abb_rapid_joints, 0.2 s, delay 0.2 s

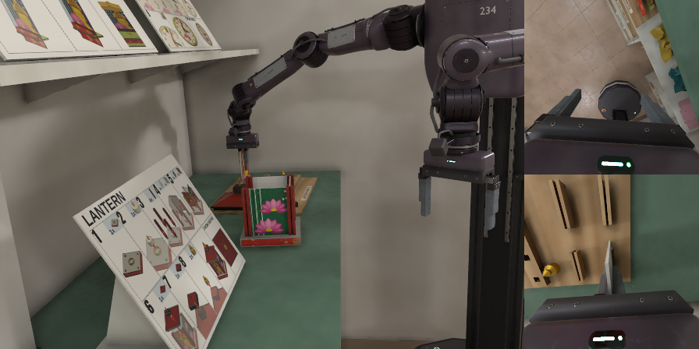R joints 63 80 -129 31 -38 47 -147, 199 -802 66, 0 0 -100, 56 -83 0, 2. L joints 83 33 -92 89 -84 -6 145, 503 144 160, 0 0 -100, 0 -100 0, 110. Torso joints 829. Base. Camera 1336 541 479, -65 -72 -25, -73 68 -7
T_ROB_R: MoveAbsJ [62.8,79.8,-128.6,31.2,-37.6,47.2,-146.6], vmax, fine, tool0;
T_ROB_R: g_MoveTo 2.4;
T_ROB_L: MoveAbsJ [83.1,33.4,-92.2,88.7,-83.7,-5.6,145.1], vmax, fine, tool0;
T_ROB_L: g_MoveTo 110.0;
Set_torso [829.1];
Set_base [0.0,0.0,0.0];

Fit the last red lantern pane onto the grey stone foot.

T_ROB_R: MoveAbsJ [71.2,82.1,-129.6,32.3,-46.5,43.9,-154.2], vmax, fine, tool0;
T_ROB_R: g_MoveTo 0.4;
